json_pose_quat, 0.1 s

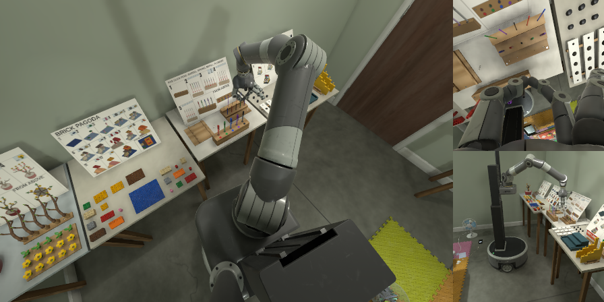R 677 -292 972, 5 -9 -100, -24 -97 7, 0, tips 0 -11 176, 30 119 162, 0 8 178, -30 117 163. Base. Head -25 60. Camera 1 128 1710, 45 -21 -87, -42 -91 0
{"arm": {"position": [0.677, -0.292, 0.972], "rotation": [0.040, 0.992, -0.119, 0.029], "gripper": 0.000, "thumb": [0.000, -0.011, 0.176], "index": [0.030, 0.119, 0.162], "middle": [0.000, 0.008, 0.178], "ring": [-0.030, 0.117, 0.163]}, "base": [0.000, 0.000, 0.000], "head": [-0.436, 1.046]}

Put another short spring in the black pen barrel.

{"arm": {"position": [0.677, -0.306, 0.963], "thumb": [0.000, -0.009, 0.175], "index": [0.030, 0.120, 0.161], "middle": [0.000, 0.006, 0.177]}}
